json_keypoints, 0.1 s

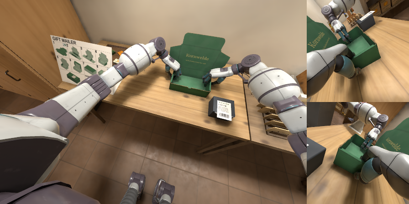R 784 -185 808, -1 18 -98, -2 98 18, 4, tips 22 46 151, 30 69 154, 7 70 154. L 781 75 802, 0 -5 -100, -2 100 -5, 4, tips 23 -55 151, 30 -79 154, 7 -80 153. Base. Head 18 59. Camera 174 22 1436, 49 16 -86, 31 -95 0
{"right": {"points": [785.5, -206.7, 925.8, 784.3, -196.9, 805.7, 783.9, -173.8, 809.8], "thumb": [22.4, 45.6, 151.3], "index": [30.4, 69.2, 154.0], "middle": [6.8, 69.7, 154.1]}, "left": {"points": [780.9, 80.7, 921.4, 780.4, 86.7, 801.0, 780.9, 63.0, 802.1], "thumb": [22.7, -55.4, 151.3], "index": [30.1, -79.2, 153.7], "middle": [6.9, -79.7, 152.7]}, "base": [0.0, 0.0, 0.000], "head": [0.313, 1.037]}

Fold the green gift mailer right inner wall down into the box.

{"right": {"points": [786.4, -207.3, 925.2, 785.1, -195.6, 805.3, 784.8, -175.9, 808.9], "thumb": [24.2, 65.9, 143.6], "index": [29.6, 55.6, 148.6], "middle": [6.7, 60.4, 149.7]}, "left": {"points": [781.6, 79.3, 920.5, 781.2, 83.9, 800.2, 781.7, 63.4, 801.1], "thumb": [25.7, -76.8, 141.2], "index": [29.7, -68.2, 150.6], "middle": [6.1, -72.4, 149.6]}, "base": [-0.3, 0.2, 0.000]}
